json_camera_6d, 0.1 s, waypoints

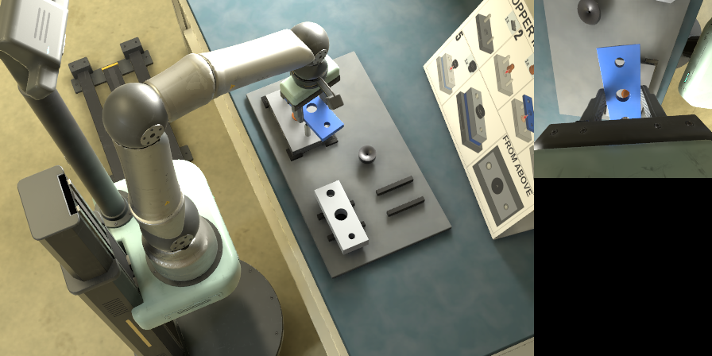R 90 -142 1667, 8 43 90, -80 57 -19, 54. Camera 1561, -9 -43 -90
{"arm": {"position": [0.090, -0.142, 1.667], "rotation": [0.594, 0.705, -0.388, -0.800, 0.567, -0.195], "gripper": 0.054}}

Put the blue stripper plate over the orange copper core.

{"arm": {"position": [0.076, -0.153, 1.674], "rotation": [0.474, 0.778, -0.413, -0.877, 0.461, -0.136], "gripper": 0.043}}
